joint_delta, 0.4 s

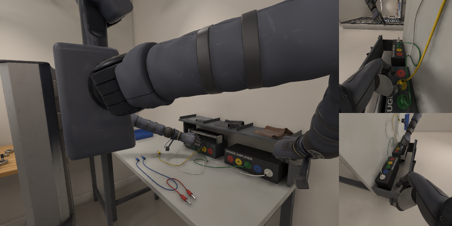R joints 112 63 -147 96 -149 -17 172, 602 -318 170, 79 0 -62, 0 100 0, 12, tips 14 28 124, 15 66 125, 7 43 74, -10 40 66, -22 39 60. L joints 41 48 -69 83 -11 13 15, 630 183 63, 81 -15 -57, -5 95 -31, 11, tips 15 -28 125, 15 -65 125, 6 -43 73, -10 -40 66, -21 -40 59. Torso joints 782. Base. Camera -24 -542 432, 51 85 -15, 85 -52 -2

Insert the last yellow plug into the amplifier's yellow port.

R501500500501500500500501t500500500i500500500m500501500r500500499l500500500 L470564516627508395505501t500500500i500500500m500500501r500500500l500500500
